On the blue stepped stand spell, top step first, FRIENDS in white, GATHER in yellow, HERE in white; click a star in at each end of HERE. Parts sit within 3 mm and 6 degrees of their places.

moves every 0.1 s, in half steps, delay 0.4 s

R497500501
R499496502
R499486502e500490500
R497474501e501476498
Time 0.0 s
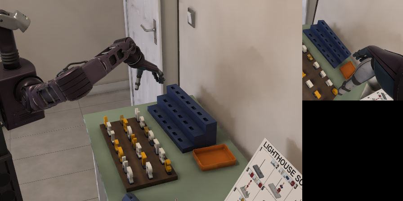C529 R488670593500600500581500558081t513490603i518589604m503590605r489590602l476588586e435631521

R497464501e501464498
R497456501e500458500
R499444502e499454502
R499444502e500454500
R497454503e501458498
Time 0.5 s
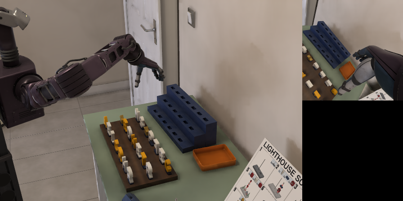C529 R488666593500600500581500558081t513490603i518589604m503590605r489590602l476588586e435628521

R497454503e501458498
R499454502e500456500
R499458502e501458498
R497456501e501458498
R497454501e501458498
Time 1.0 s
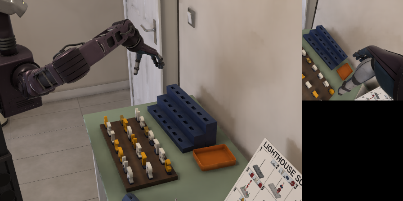C529 R488653593500600500581500558081t513490603i518589604m503590605r489590602l476588586e435616522

R497456501e501458498
R499454504e500456500
R499456504e500458500
R497458501e501462498
R497456501e501460498
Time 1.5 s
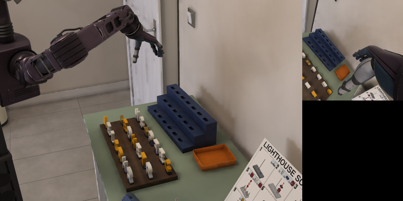C529 R488641593500600500581500558081t513490603i518589604m503590605r489590602l476588586e435604522

R497458501e501460498
R499462502e501462498
R499472502e503466497
R499482502
hold
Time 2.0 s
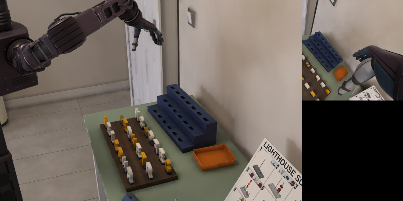C529 R488630593500600500581500558081t513490603i518589604m503590605r489590602l476588586e435593522

hold
hold
R497498503
hold
E498506
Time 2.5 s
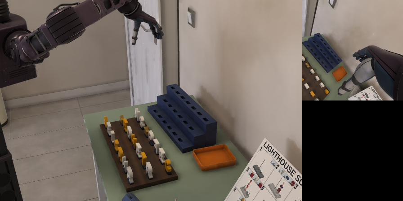C529 R488625593500600500581500558081t513490603i518589604m503590605r489590602l476588586e435586521

E493526
E486549
E483560
E486549
hold
hold
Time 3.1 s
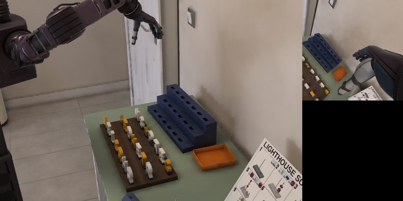C529 R488625593500600500581500558081t513490603i518589604m503590605r489590602l476588586e435586521

hold
hold
hold
hold
hold
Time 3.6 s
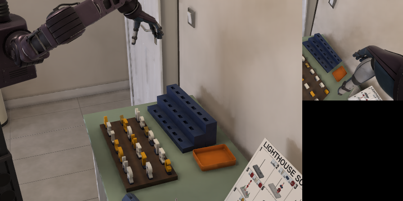C529 R488625593500600500581500558081t513490603i518589604m503590605r489590602l476588586e435586521

hold
B502500501
B504500501
B506501502
B508501503
B510501503
B511501504
B512501504
B513501505
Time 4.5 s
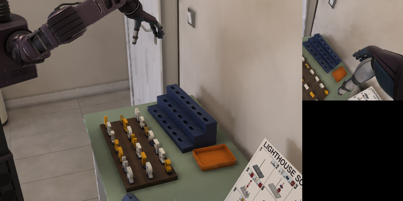C529 R489625594500600500581500558081t513490603i518589604m503590605r489590602l476588586e437586523

B515502505
B516502505
B516502505
B516502506
B516502506
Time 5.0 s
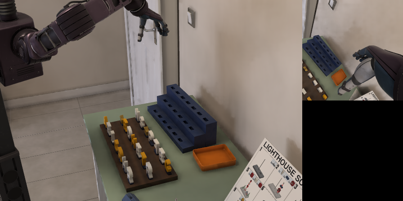C529 R493625600500600500580500559081t513490603i518589604m503590605r489590602l476588586e442586528

B516501506
B516501505
B516502505
B515502505
B513501505
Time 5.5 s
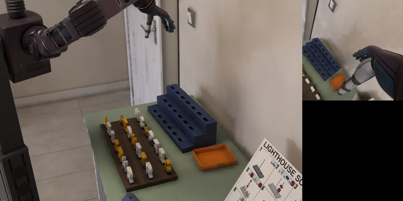C529 R499625609500600500579500561081t513490603i518589604m503590605r489590602l476588586e450586536

B512501504
B511501504
B510501503
B508501503
B507501502
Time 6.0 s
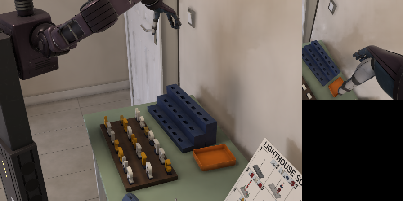C529 R505625617500600500578500563081t513490603i518589604m503590605r489590602l476588586e457586543

B505501501
hold
hold
hold
hold
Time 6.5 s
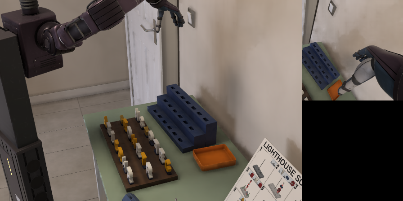C529 R509625623500600500577500564081t513490603i518589604m503590605r489590602l476588586e461586547

Rr500495501l500499500
Ri501500500m501500500r500472498l501485506
Ri502500500m502500500r501448478l504459500
Rr502452460l506447479
Rr501472457l504461462
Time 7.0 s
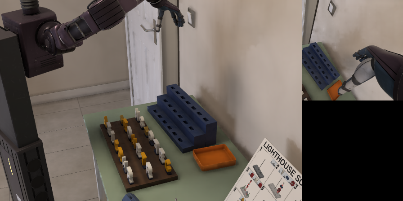C529 R509625623500600500577500564081t513490603i518589604m503590605r489590602l476588586e462586548

Rr501492475l502484464
Rl500499482
Rr500500498l500500494
Rr500501497l501500498
R501502496
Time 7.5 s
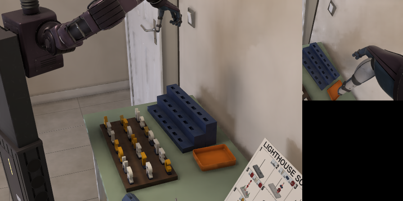C529 R509625623500600500577500564081t513490603i520589604m505590605r491535567l482534570e462586548

R504508487497498501500r500500498
R510518476495496503500e498514487
R513528464493494502500
R516534457492492504500e496524480
R516544449490490505500e497528478
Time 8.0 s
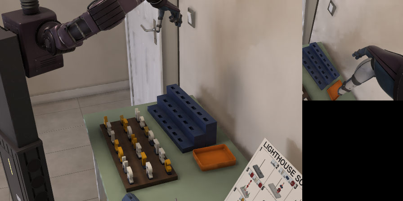C529 R509625622500600500577500564081t513489603i520589604m505590605r492534556l482533551e462586548

R516554442489486507500e497536476
R514568437489482509500e500546473
R509580438488476511500e502552475
R504592442488470513500
R498604447489464515500
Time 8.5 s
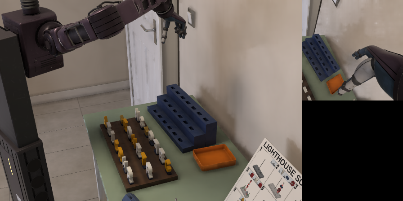C529 R513634611496600493572507569081t513489603i520589604m505590605r492534556l483533551e461591543

R489610457493460515500
R481618469495452515500e510568495
R473622481497444516500
R466624495500438515500
R460624508504434514500
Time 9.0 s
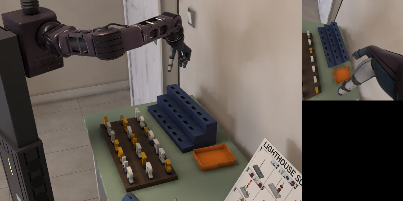C529 R515658595488598482550521584081t513489603i520589604m505590605r492534556l483533551e462606537

R454620519507428513500e525580527
R452612527510424509500e530560537
R453598535513422506500e534544546
R451592535513420506500e534544551
R452582533515418507500e533538555
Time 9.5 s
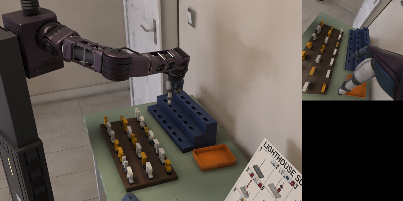C529 R507690592486596476497524597081t513489603i520589604m505590605r492534556l483533551e466625538

R459570531515420505500e534530559
R466558527515422505500e531520560
R474548521516426503500e529512560
R483538515514430502500e527504559
R489528509512434502500e524498556
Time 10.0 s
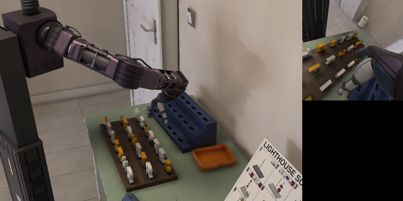C529 R495715600495598482432510572081t513489603i520589604m505590605r492534556l483533551e474638550

R496520505510438503500e523494553
R504512501508444502500e520490548
R509506499508450501500e516488541
R511502497506458502500e512486535
R510500495504464501500e511486533
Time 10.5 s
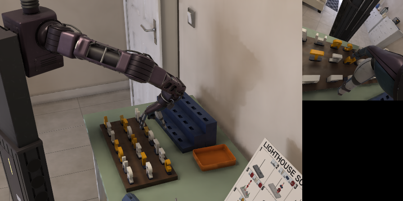C529 R491725605500600492403502523081t513489603i520589604m505590605r492534556l483533551e482641566

R512496495502472501500
R509496497502480501500e507490519
R505498497500486500500
R503496499500492500500
hold
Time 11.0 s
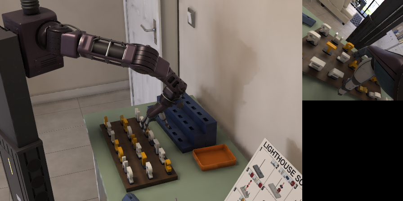C529 R494727604500600499403500478081t513489603i520589604m505590605r492534556l483533551e486638576

hold
hold
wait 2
R495498503
hold
hold
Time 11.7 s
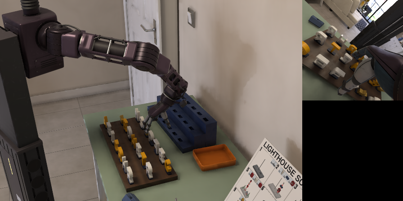C529 R495727604500600500405500469081t513489603i520589604m505590605r492534556l482533551e487636579

hold
R498508499t500509501i500488501m500491500
R496518499t500512501i500485501m500488500
R496526501t500512501m500488500
R496530501t500512500i500489500m500488500
R496534501t500512500i500488500m500488500
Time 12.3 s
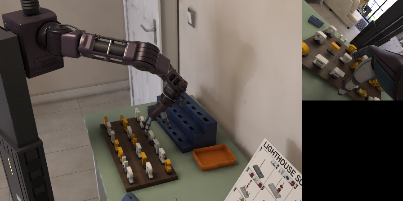C529 R495727604500600500405500469081t513490603i520589604m505589605r492534556l483533551e487636579

R494536500t500513500i500489500m500488500
R494536498t500504500i500499500m500498500e496522520
R496530499t501515498i500494499m500494499r500500498l500500498
R496526499t500503500i500498500m500496500r500500499l500500499
R496522501t500501500i500498500m500498500
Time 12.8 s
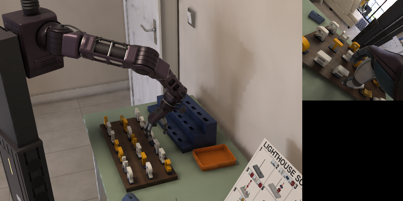C529 R495733604500600500405500469051t513507605i520569606m505572605r492534556l482533551e486641582

R496512499t501511498i499493499m500492499r500500499l500500499
Rt500499500i500501500m500499500r500500501l500500501
Ri500501500
Rt499493501r500500501
Rt499503500i501496500m500496500
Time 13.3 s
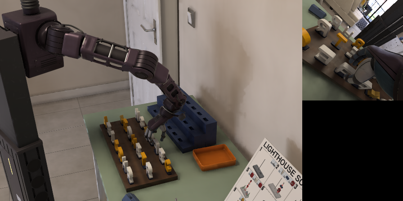C529 R494742604500600500405500469034t513517604i520562605m505564605r492534555l482533549e485647586

Rt500504500
Rt500505500m500495500
Rt500504500i500495500m500495500
Ri500496500m500495500
Rt500503500i500496500m500495500
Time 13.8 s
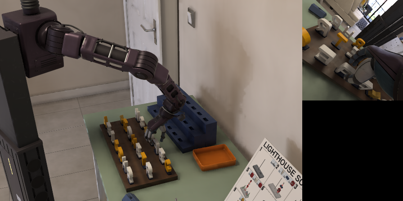C529 R494742604500600500405500469028t512519604i520560605m505560605r492534556l482533550e485647586

Rt500503500i500495500m500495500
Rt500503500i500495500m500495500
Rt500504500i500495500m500495500
Rt500499500i499495500m500495500
Rt500504499i499498499m500498499
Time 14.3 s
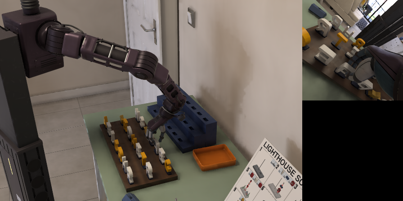C529 R494742604500600500405500469016t513524604i520553605m505552605r492534556l482533550e485647586

Rt501513496i498495498m500495497r500500498l500501498
Rt502523492i498493497m499493496l501500498
Rt502523491i498491496m499491495r500500497
Ri499489496m499490495l501500498
Rr500500498
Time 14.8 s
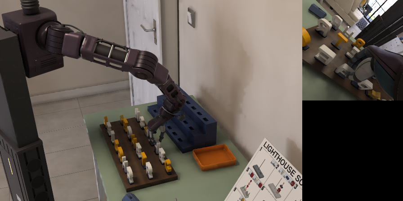C529 R494742604500600500405500469011t513525605i520548605m505548605r492534556l482533550e485647586

Rr500500498l500500498
Rr500500498l500500498
hold
Rr500500498l500500498
R497494501
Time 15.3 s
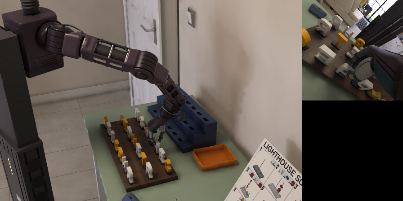C529 R494742604500600500405500469008t513528604i521549605m505548605r492533552l483533547e485647586

R497490501
R497484501r500501498l500501499
R498476499
R498468499
R497460501
R497444501
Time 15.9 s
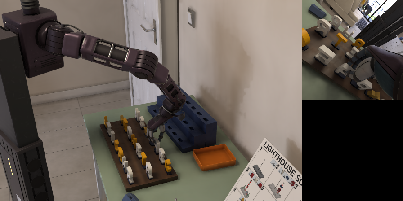C529 R494741604500600500405500469008t513528604i521548605m505548605r492533550l482533544e485646585

R497428501500502500500r500501499l500501499e505448470
R500422506500510500500
R502426513500520500500
R503440524499530502500
R502452532499536502500r499501499
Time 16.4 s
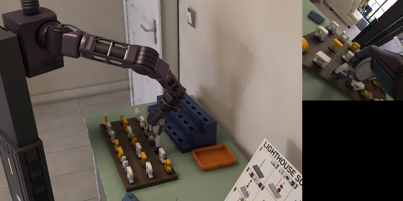C529 R494732604500600500405500469008t513528604i521548605m505548605r492534548l482534544e486639580

R504464539500538500500
R508474542500538500500
R509482545500538500500e503492511
R508486547500538500500
R508488547500538500500
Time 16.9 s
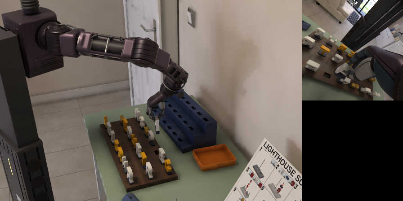C529 R495715608500600500401500488008t513528604i521548605m505548605r492535547l482535543e486630574

R507494544500538500500
R509494545500538500500
R508496542500538500500
R506498540503538499500e499512496
R507498538503538499500
